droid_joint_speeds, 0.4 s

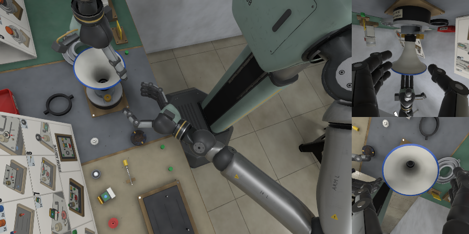R joints 122 16 -120 101 -65 27 -130, 519 -70 235, -1 -1 -100, 54 -84 0, 126, tips 0 -85 139, 23 85 141, 0 84 141, -23 84 141. L joints 34 62 -90 125 23 -2 -49, 445 38 136, 58 -81 -14, 81 58 1, 71, tips 0 45 145, 23 -43 147, 0 -44 147, -23 -48 147. Torso joints 750. Base. Camera 550 296 766, -30 -26 -92, -92 35 20

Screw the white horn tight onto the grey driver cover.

[-0.19, -0.02, -0.08, 0.00, 0.12, -0.21, -0.03, 0.00, 0.000, 0.000, 0.000, 0.000, 0.000, 0.000, 0.000, 0.000, 0.000, 0.000, 0.000, 0.000, -0.03, 0.10, -0.01, 0.06, 0.03, 0.05, -0.03, 0.43, 0.000, 0.000, 0.000, 0.000, 0.000, 0.000, 0.000, 0.000, 0.000, 0.000, 0.005, 0.000, 0.000, 0.000, 0.000, 0.000]
